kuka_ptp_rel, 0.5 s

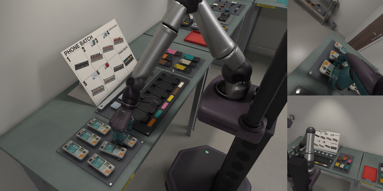R joints -19 41 28 107 45 16 -95, 359 388 11, 0 0 -100, 0 100 0, 42, tips 15 19 124, 24 76 125, 6 76 125, -10 41 57, -21 40 52. Torso joints 680. Camera 5 819 737, 39 -64 -67, -85 -52 0

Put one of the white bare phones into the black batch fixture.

PTP_REL {A1 -2.37, A2 -3.94, A3 -3.02, A4 0.10, A5 0.95, A6 3.39, A7 1.73}
GRIP(25.8)
SET_thumb({thumb_x 0.9, thumb_y 5.2, thumb_z -0.7})
SET_index({index_x -0.7, index_y -3.0, index_z -0.2})
SET_middle({middle_x 0.1, middle_y -3.9, middle_z -0.5})
SET_ring({ring_x 0.4, ring_y -0.3, ring_z -0.1})
SET_little({little_x -0.4, little_y 1.0, little_z -1.0})
